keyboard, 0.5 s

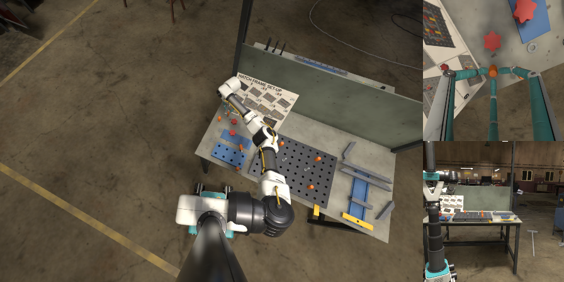R 119 1082 649, 0 100 -1, -99 0 -14, 26, tips 0 -21 198, 17 10 198, -15 9 197. Base. Camera 1971, 0 93 36, 100 0 0

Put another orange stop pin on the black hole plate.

> d1 f17 z11 thumb 0 -11 4 index 13 8 5 middle -15 9 5
